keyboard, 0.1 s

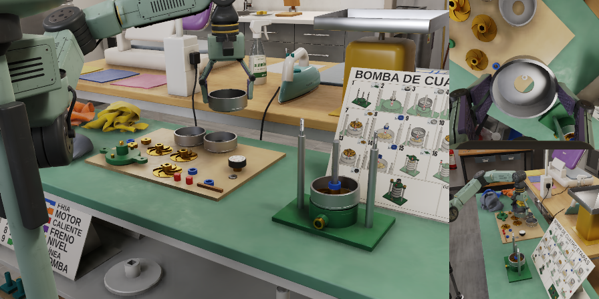R -4 294 1132, 0 100 0, 100 0 6, 95. Base. Camera 495, -1 36 93, 100 4 0

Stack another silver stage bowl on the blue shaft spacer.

> d14 r8 s18 q1 x11
